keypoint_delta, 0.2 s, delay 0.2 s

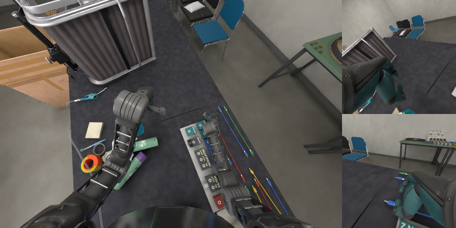R 299 840 314, -18 87 47, 94 0 35, 11, tips 17 28 107, 18 65 108, 6 43 75, -10 40 66. L -91 476 234, 0 100 0, 0 0 -100, 11, tips 18 -28 106, 18 -65 107, 6 -43 75, -10 -41 66. Base. Head 0 69. Camera 895, 0 93 36, 100 0 0

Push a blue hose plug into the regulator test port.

R499509499498500501507500503m500500500r500500500 L500500500501500496501500505t500501500i500500500m500500500r500500500 B500500500
